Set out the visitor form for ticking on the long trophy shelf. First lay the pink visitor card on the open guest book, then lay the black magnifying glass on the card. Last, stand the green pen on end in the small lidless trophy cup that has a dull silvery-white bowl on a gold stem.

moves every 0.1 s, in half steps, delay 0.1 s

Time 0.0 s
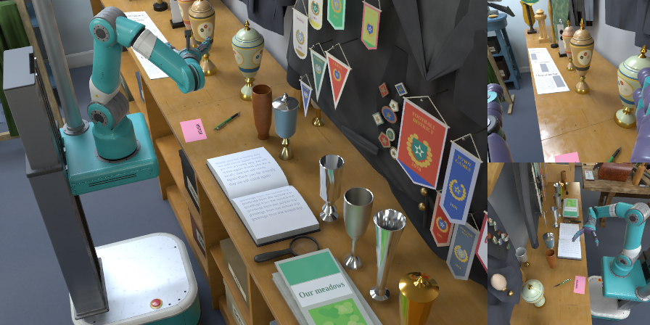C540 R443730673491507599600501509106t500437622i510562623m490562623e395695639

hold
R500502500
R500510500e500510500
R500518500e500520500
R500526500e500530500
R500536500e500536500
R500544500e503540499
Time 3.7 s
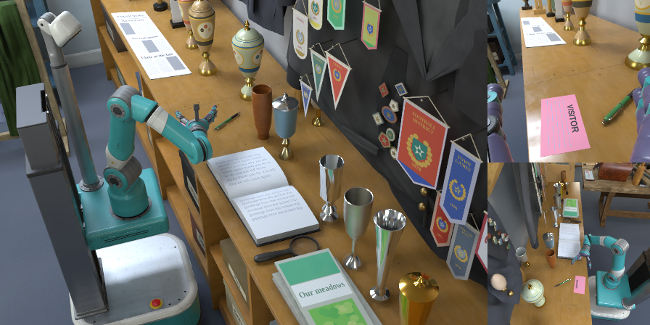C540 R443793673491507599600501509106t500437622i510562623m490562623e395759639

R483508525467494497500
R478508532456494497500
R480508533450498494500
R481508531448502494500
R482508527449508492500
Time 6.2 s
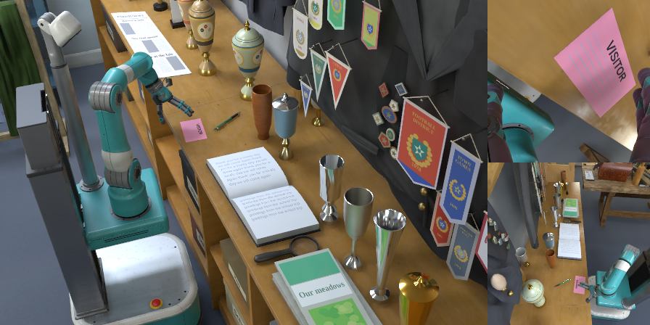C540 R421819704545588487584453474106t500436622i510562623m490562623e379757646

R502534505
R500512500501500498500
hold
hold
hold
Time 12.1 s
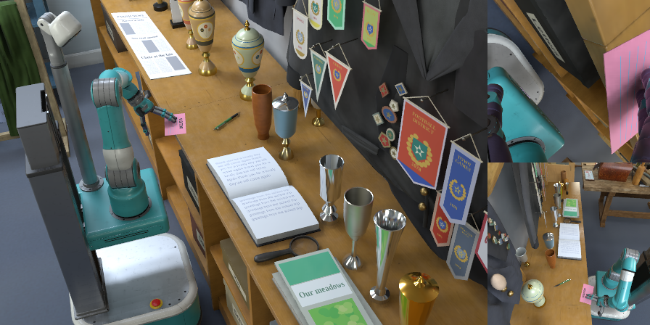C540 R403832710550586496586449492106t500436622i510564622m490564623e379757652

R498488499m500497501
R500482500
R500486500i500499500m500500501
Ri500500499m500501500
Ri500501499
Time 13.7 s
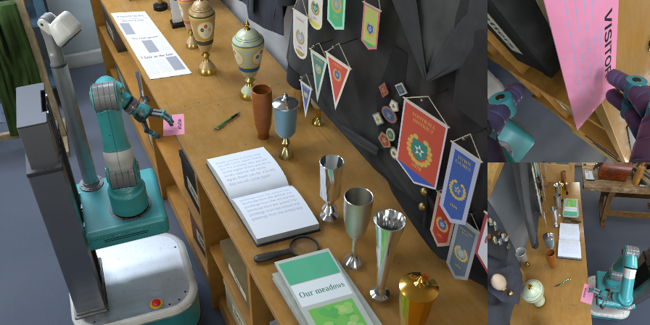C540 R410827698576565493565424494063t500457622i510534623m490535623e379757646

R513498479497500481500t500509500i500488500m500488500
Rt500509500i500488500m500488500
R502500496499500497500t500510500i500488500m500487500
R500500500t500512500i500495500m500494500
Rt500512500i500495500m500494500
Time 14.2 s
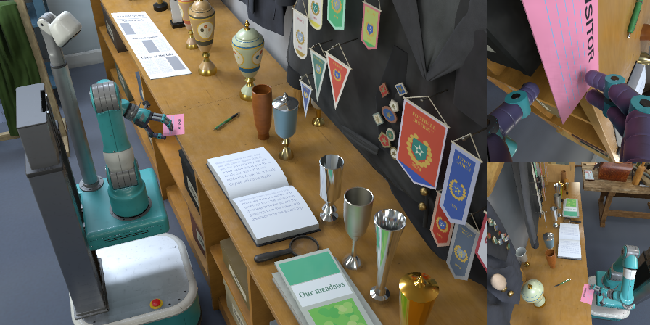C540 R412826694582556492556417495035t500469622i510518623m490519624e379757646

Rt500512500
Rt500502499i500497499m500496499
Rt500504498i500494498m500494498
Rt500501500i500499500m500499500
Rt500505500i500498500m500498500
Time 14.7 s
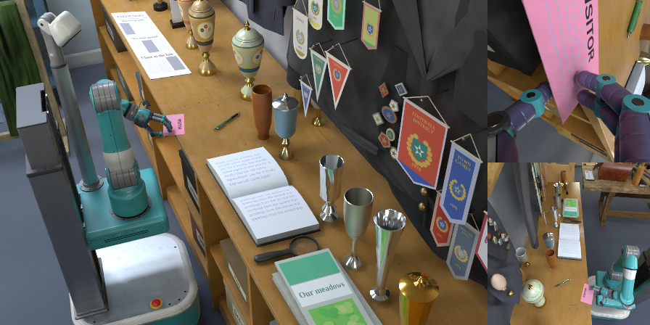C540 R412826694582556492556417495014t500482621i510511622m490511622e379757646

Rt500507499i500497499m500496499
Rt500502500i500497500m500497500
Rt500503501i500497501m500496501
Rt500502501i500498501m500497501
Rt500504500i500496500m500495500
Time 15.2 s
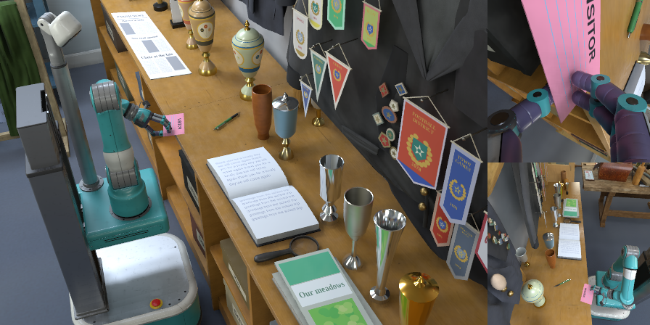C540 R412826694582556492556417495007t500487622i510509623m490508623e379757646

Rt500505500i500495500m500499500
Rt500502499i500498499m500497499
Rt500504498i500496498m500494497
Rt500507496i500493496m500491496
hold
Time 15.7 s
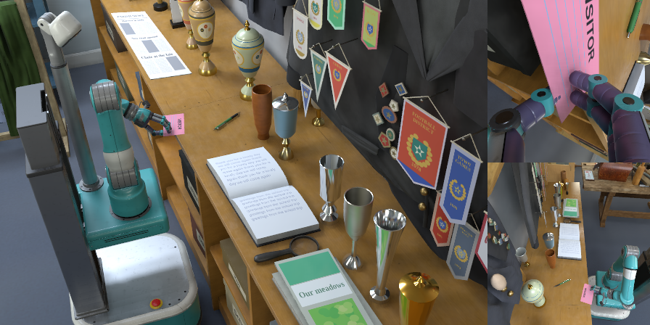C540 R412826694582556492556417495002t500490622i510507623m490507623e379757646

hold
hold
R500496500t500505498
R500486500e500484500
R500474500i500495498e499470502
R500464500e499460502
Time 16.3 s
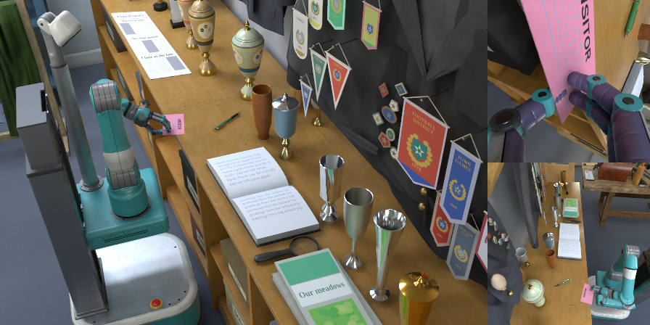C540 R412824694582556492556417495000t500491621i510505622m490505623e379756646

R500456500t500506498i500497499e501458498
R500446500e501458492
R500450500i500496499e502460494
R500458500i500495498e500460500
R500460500e499458502
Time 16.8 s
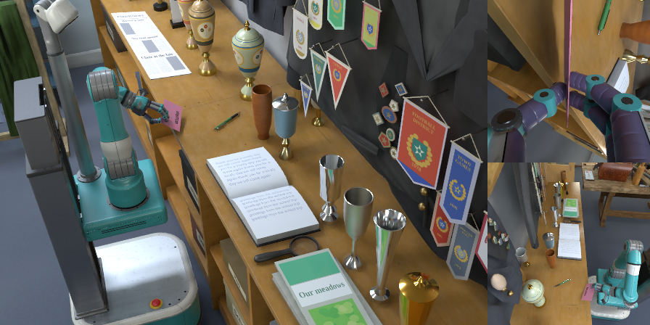C540 R412811694582556492556417495000t500493621i510505622m490503622e379742645

R501460498t500505498e499458502
R501458498e500458500
R500458500e500458500
R500458500e500458500
R500458500e500458500
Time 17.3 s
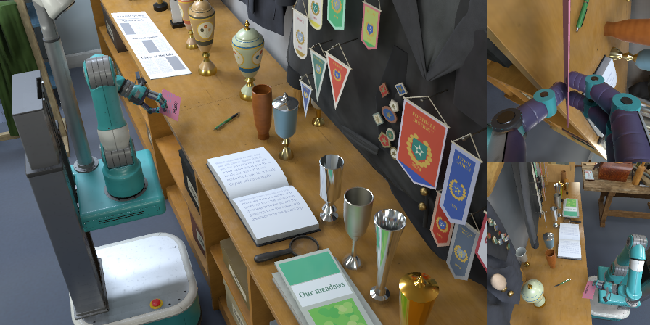C540 R412801694582556492556417495000t500493621i510504622m490503622e379733645

R500458500e500458500
R502458501e499458502
R502458501e499458502
R500458500e500458500
R500458500e500458500
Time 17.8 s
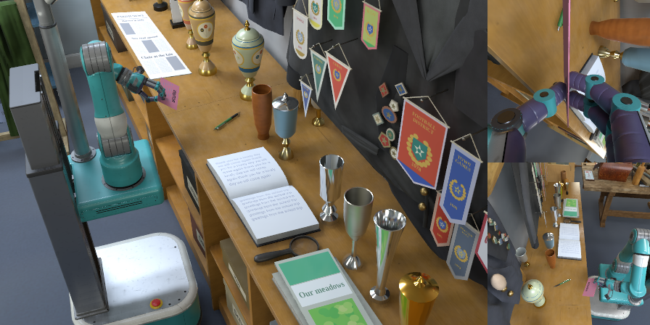C540 R412788694582556492556417495000t500493621i510504622m490503622e379719645

R500458500e500458500
R500458500e499458502
R500464500e498458506
R500474500e498460510
R500486500e498476506
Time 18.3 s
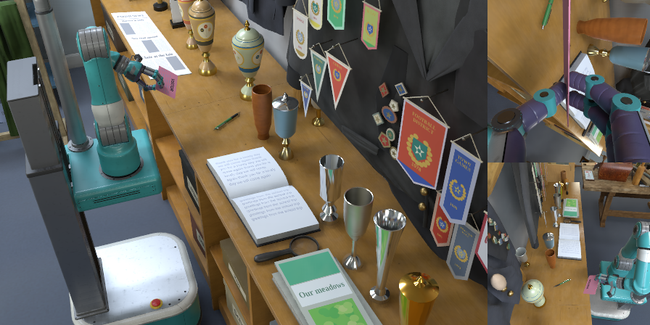C540 R412777694582556492556417495000t500493621i510504622m490503622e379708646

hold
hold
hold
R500498500
hold
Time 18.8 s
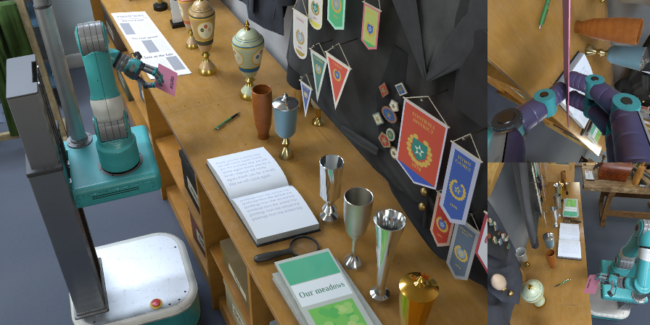C540 R412776694582556492556417495000t500493621i510504622m490503622e379707646

R509500493501504498500
R534502482499514497500
R557504468497524497500
R571506454495532496500
R576506443495536496500
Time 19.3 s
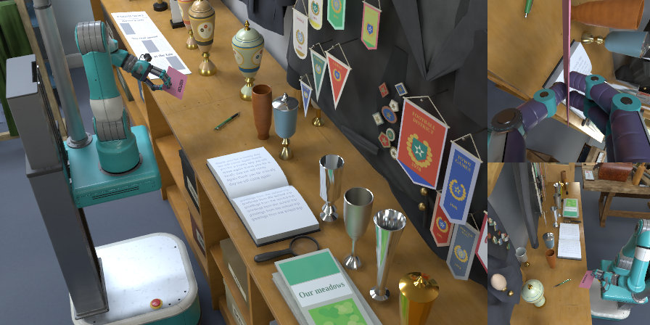C540 R423777687581554477553416487000t500493621i510504622m490503622e379707647

R573506435497536497500
R568506431496536498500
R565506428494536498500
R561508426494536498500
R559508423496536500500
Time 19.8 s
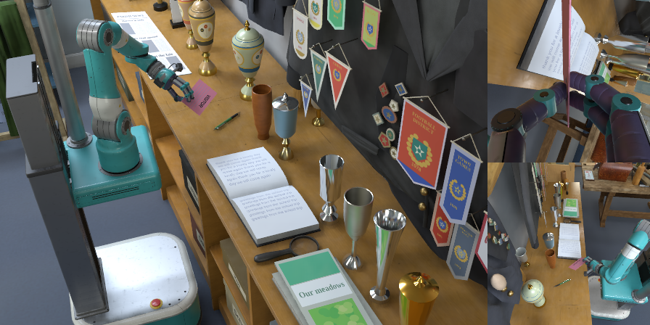C540 R440779670571552452546415475000t500493621i510504622m490503622e381707650

R555506421497536501500
R553506420499534502500
R555506421499534502500
R557506420500534500500
R562506420502532501500
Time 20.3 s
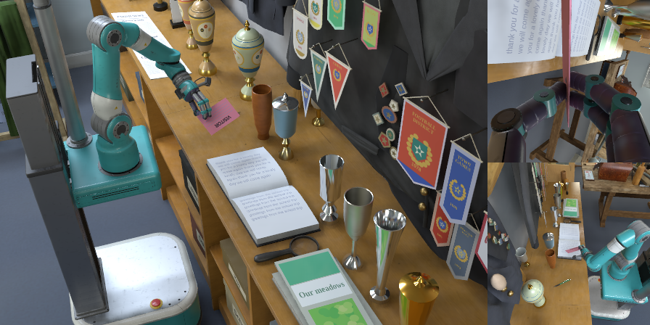C540 R455781648550553431537415462000t500493621i510504622m490503622e388708654

R566506419504530502500
R567508418504528500500
R565510412504526500500
R560510408506524500500
R557510405506522500500
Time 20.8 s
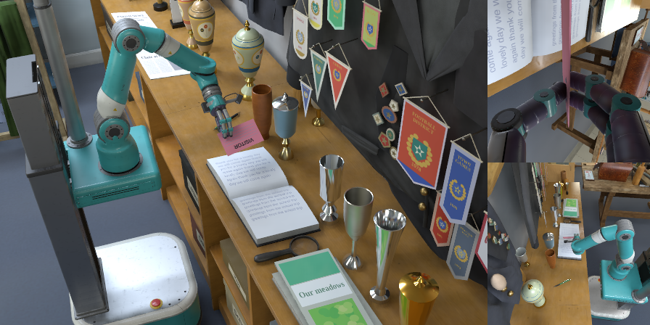C540 R472783625528557423526418449000t500493621i510504622m490503622e403711654

R556510402509520499500
R556512402512518498500
R554514403513516499500
R554518403514512497500
R547528414512508496500
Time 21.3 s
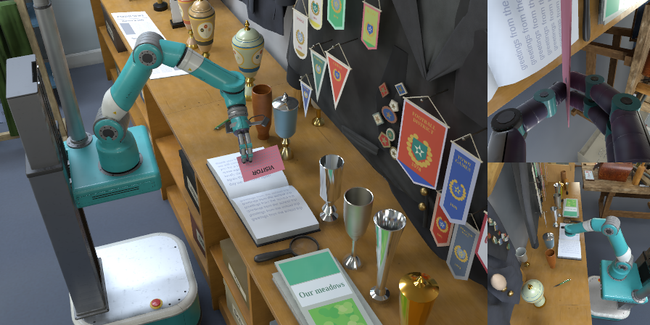C540 R486787598514566426516425436000t500493621i510504622m490503622e419718645

R531546437508506497500
R516560468503502497500
R506562496
R498558514
R496550524
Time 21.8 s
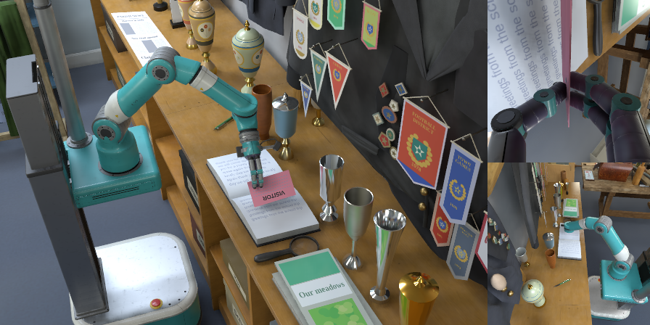C540 R492803589513569429512428432000t500493621i510504622m490503622e430728638

R497542523
R496534514
R497526507
hold
hold
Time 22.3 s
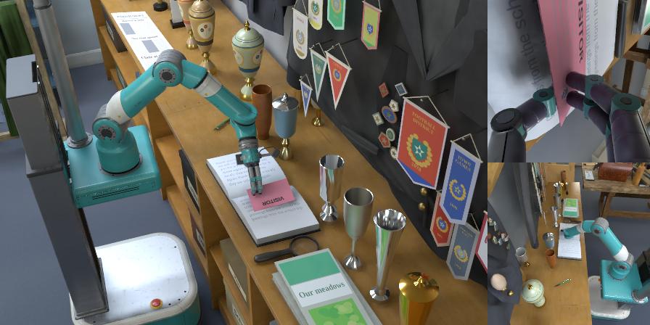C540 R491811592513569429512428432000t500492621i510504622m490503622e433730639

R500500500
hold
Rt500504498i500497499m500497499
Rt500501500i500499500m500499500
Rt500499500i500501500m500501500
Rt500498500i500503500m500503500
Rt500497500i500504500m500504500
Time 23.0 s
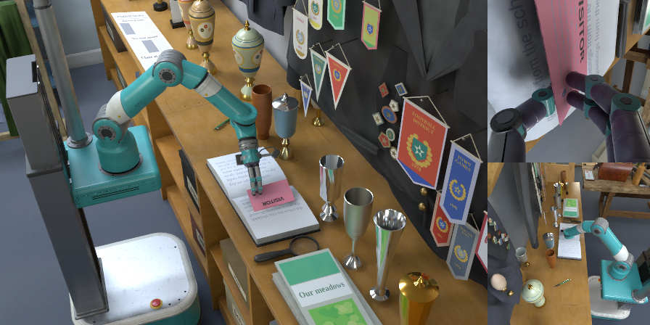C540 R491811592513569429513428432000t500490622i510505622m490504622e433730639

Rt500494500i500508500m500509500
Rt500489500i500513501m500514501
Rt500492500i500512501
Rt500495500
Rt500498500m500504500
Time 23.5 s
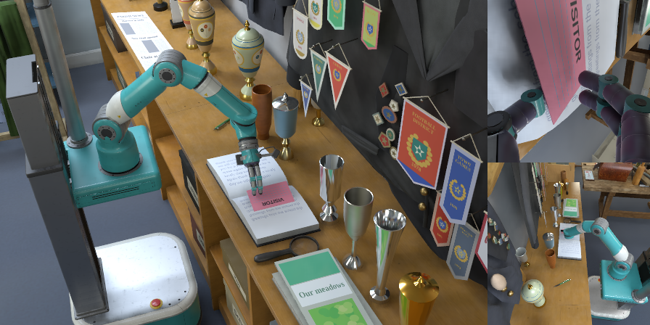C540 R491811592513569429513428432024t500480622i510518623m490518623e433730639

hold
hold
R501500498504500500500
R502500494511500500500
R501498492518500503500
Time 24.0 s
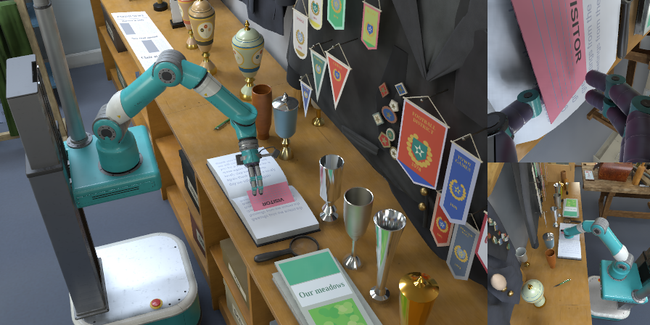C540 R491811592513571431512429430028t500479622i510520623m490521623e433730639

R501498487524500506500
R504498486526500505500
R504498486526500505500
R500496496524500506500
R497498516514500502500
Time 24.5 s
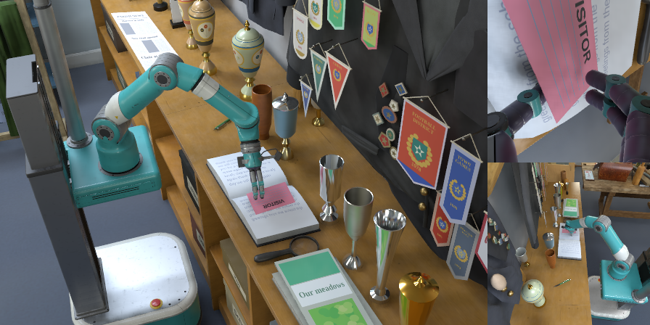C540 R492811589510585448515447417028t500478622i510520623m490521623e431729633

R496488531
R495466533492500499500
R494452524486500498500
R496448514486500498500
R498458506487500499500
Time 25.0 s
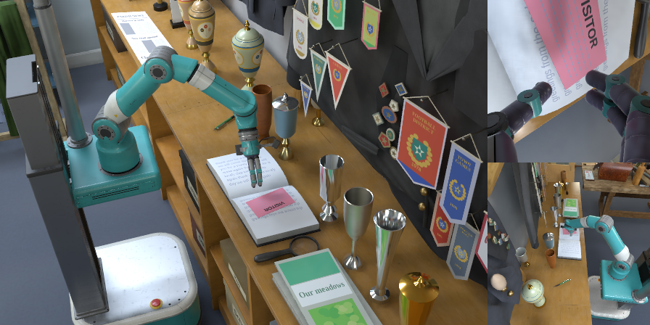C540 R490801596511583445515444419028t500478622i510520623m490521623e427725637

R500478500
R502494501498502499500
hold
R500502500
hold
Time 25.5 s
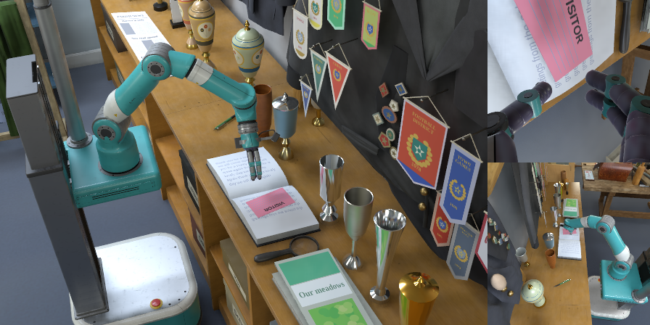C540 R491798596511581442514441420028t500478622i510520623m490521623e426724638

R501500487504500502500t500494500i500506500m500506500
R505500463513500501500
R509502437522498499500
R511502416529498497500
R511502407531496493500
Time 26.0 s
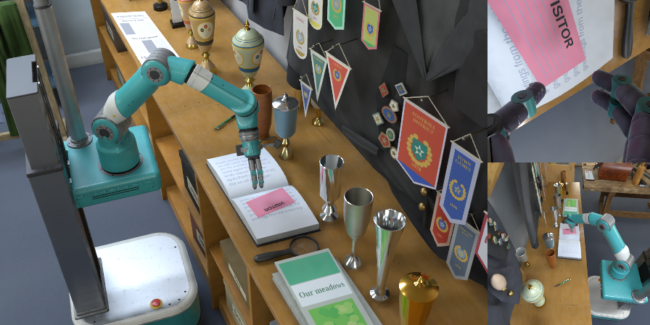C540 R492799586511587452514451414039t500473622i510526623m490526623e427725633

R508504404531494487500
R504506404531492483500
R499508404530490480500
R498510408529488477500
R494512411527486472500
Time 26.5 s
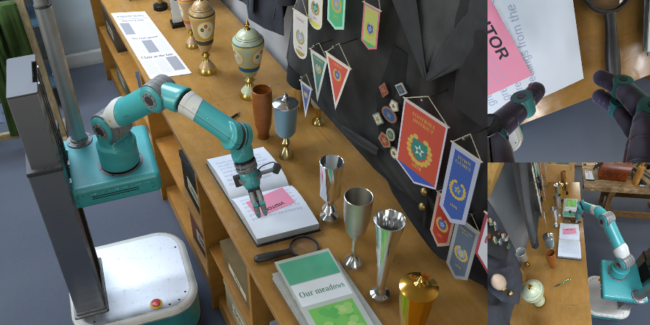C540 R493801559528595484516479404040t500473622i510526623m490527623e426738608

R492516416525484467500
R487522423524482463500
R485530433520484463500
R486536451513486469500
R490534472507490477500
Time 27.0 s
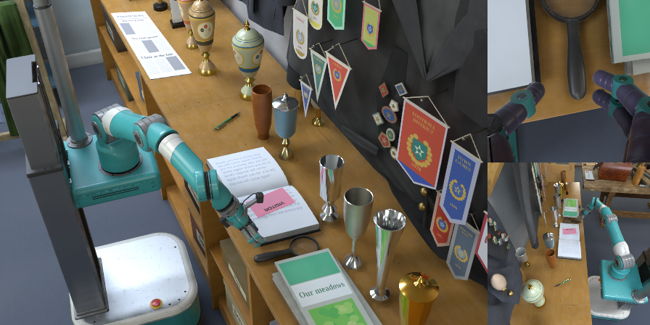C540 R491806541554584506525491404040t500473622i510526623m490527623e421752592

R496520488
R499506497
hold
hold
R513520501
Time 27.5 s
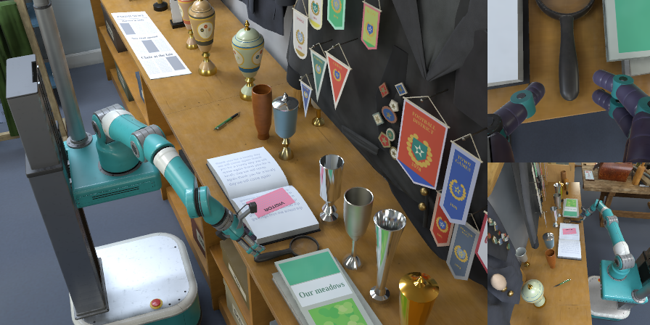C540 R490810539560580510528491404040t500473622i510526623m490527623e419758587

R521538502
R516546503
R506542500
R502534501
R502524501
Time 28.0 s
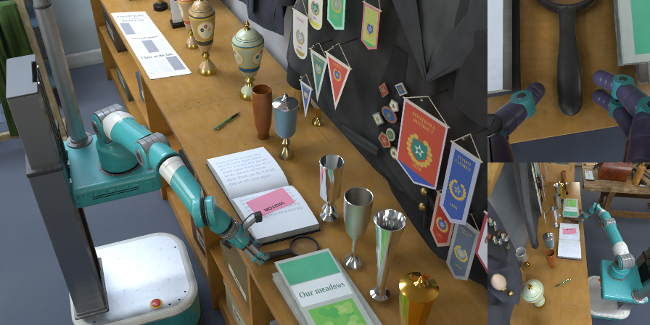C540 R493820539560580510528491404040t500473622i510526623m490527623e421765586

R500512500
hold
R500500500
hold
Rt500504500i500496500m500496500
Rt500505500i500495500m500495500
Rt500505500i500495500m500495500
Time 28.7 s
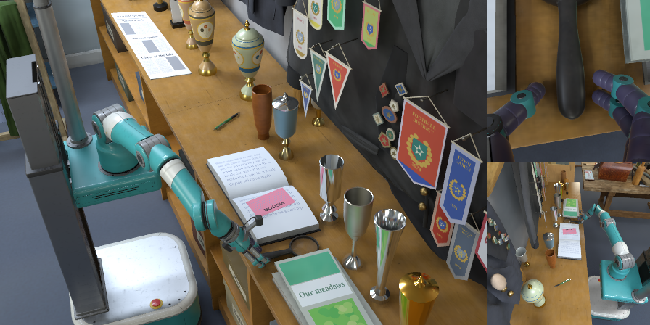C540 R493822539560580510528491404038t500473622i510526623m490526623e421766586

Rt500505500i500495500m500495500
Rt500505500i500495500m500495500
Rt500505500i500495500m500495500
Rt500505500i500495500m500495500
Rt500505500i500495500m500497500
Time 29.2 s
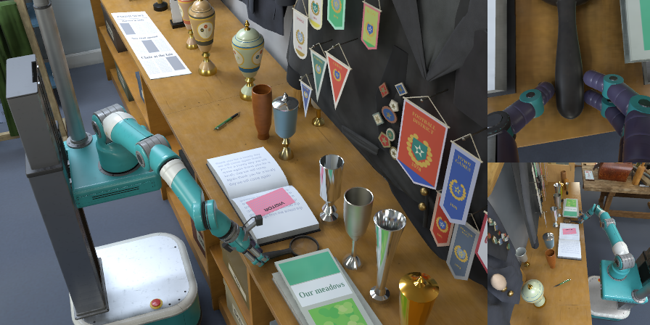C540 R493822539560580510528491404023t500481622i510518623m490519623e421766586

Rt500499500i500495500m500500499
Ri500495500m500500499
Ri500498500
Rt500507498i500498499m500495499
Rt500512497i500496498m500493499
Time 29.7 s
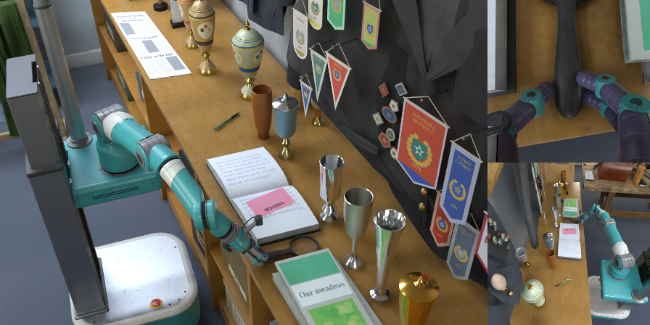C540 R493822539560580510528491404021t500481622i510513623m490518623e421766586

Rt500509498m500495499
Rt500508497i500495498m500494498
R496500498t500508497i500494498m500492498
R479500493
R460502487t500509497i500493498
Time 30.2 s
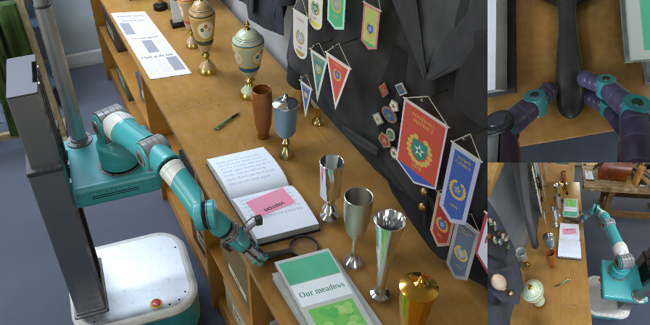C540 R492822539560580510528491404018t500484622i510513623m490518623e420764586

R450500485
R448500485m500492497
R448502485i500493497m500491497
R448502485
R452500486t500510496
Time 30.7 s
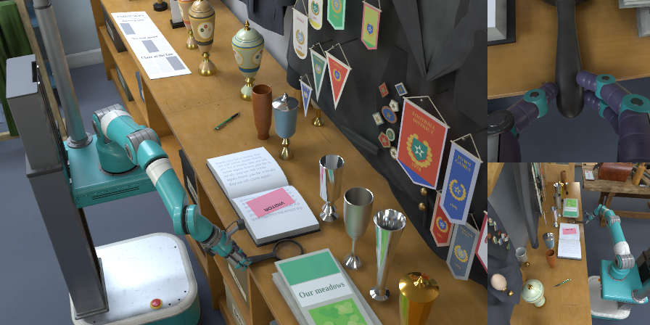C540 R480822535560579510527491404017t500484622i510513623m490517623e414758584

R460500487m500491497
R475500492t500511496
R492500499502500501500i500493498m500490497
hold
hold
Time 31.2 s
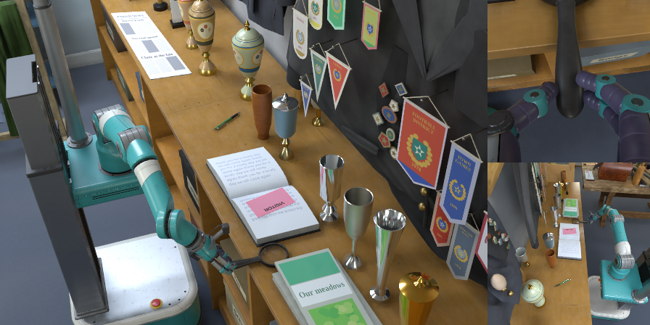C540 R471822533560579510528492404017t500484622i510513623m490517623e410756583

Rt500508497i500495498m500492497
Rt500503499i500498499m500497499
Rt500499500i500501500m500501500
Rt500498500i500503500m500502500
Rt500497500i500504500m500503500
Rt500496500i500505500m500504500
Rt500488500i500514500m500511500
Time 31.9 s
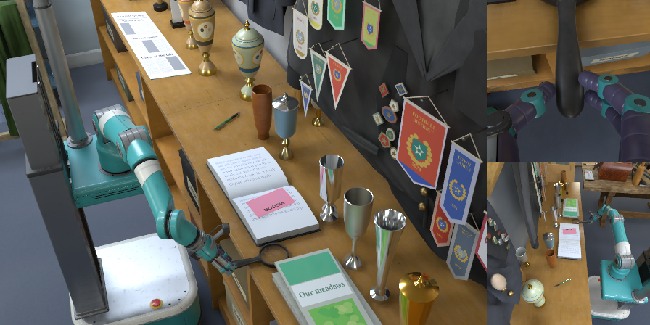C540 R471822533560580510528492404023t500481622i510515623m490520623e410756583

Rt500481500i500521501m500518500
Rt500476500i500526501m500524500
Rt500477500i500528500m500526500
Rt500482499m500517499
Rm500509499
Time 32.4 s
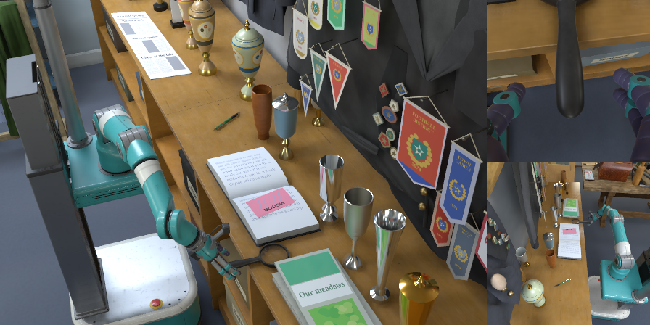C540 R471822533560580510528492404086t500450623i510550624m490551624e410756583

hold
Rt500498500
hold
hold
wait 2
R500496500
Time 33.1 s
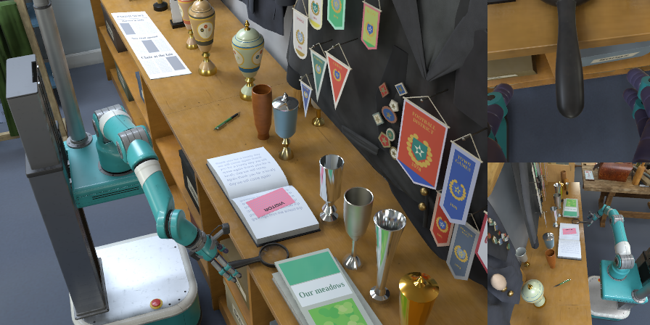C540 R471822533560580510528492404095t500445622i510554623m490554623e410756583

R500476500
R500454500497498501500
R507446503488484504500
R515450506478470506500
R520462509471460507500
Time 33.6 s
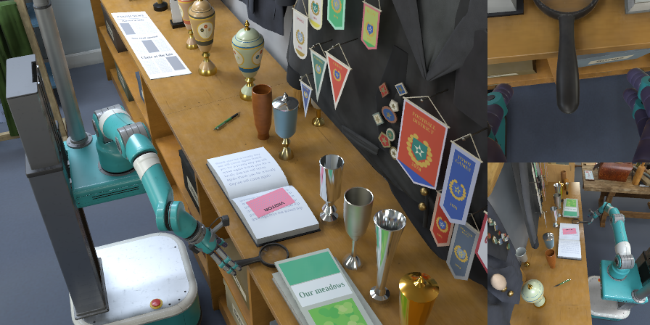C540 R472813533557581510535486408095t500445622i510554623m490554623e411752585

R520476509466454508500
R520484509466452509500
R522486509466452509500
R525488508465452511500
R527486507465452511500
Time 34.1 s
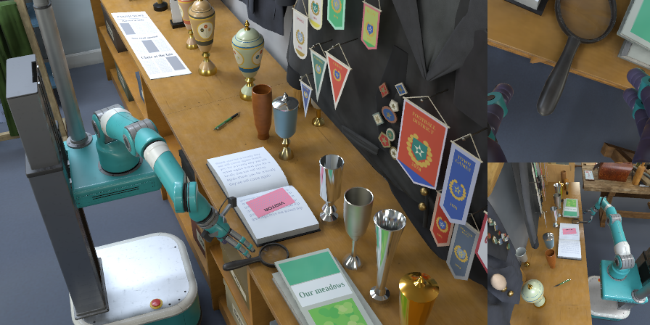C540 R477807535548588506569467435095t500445622i510554623m490554623e415753587

R533486509465454511500
R538488514463454511500
R545490517463454511500
R549494518463454511500
R545498517465454511500
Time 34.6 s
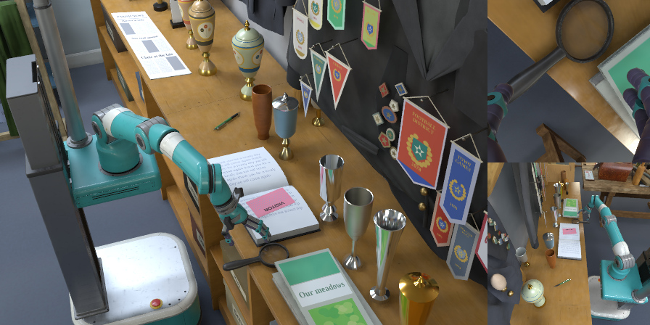C540 R487804538538592494591462484095t500445622i510554623m490554623e423755592

R538500514465452511500
R530504511467452512500
R525506508468452515500
R526510506469452517500
R524514506470454515500
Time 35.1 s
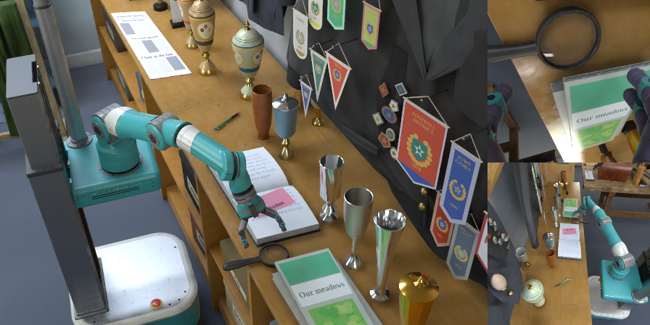C540 R497805541532592479588479542095t500445622i510554623m490554623e431758598

R519524506478464512500
R513528505484474508500
R507520503491486505500
hold
R500500500
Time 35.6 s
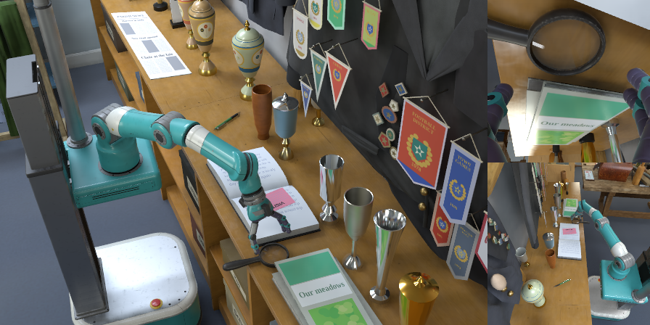C540 R501810542530591472575495565095t500445622i510554623m490554623e433757600

R500500500500500500500
R500504500
R501520498500504500500
R502538496500506500500
R503544499
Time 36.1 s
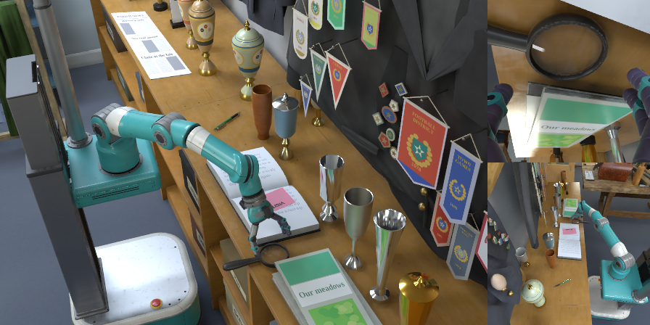C540 R501813542529591472577495564095t500445622i510554623m490554623e433758600

R500542500
R500532500
R500522500
R500512500
hold
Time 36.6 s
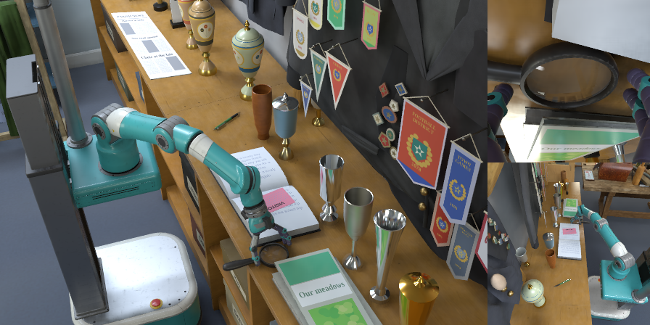C540 R501822542529591471577495564095t500445622i510554623m490554623e434761600

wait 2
Rt500506500i500496500m500496500
hold
Ri500496500m500496500
Rt500502500i500496500m500496500
Ri500496500m500496500
Rt500502500i500495500m500496500
Rt500503500i500495500m500496500
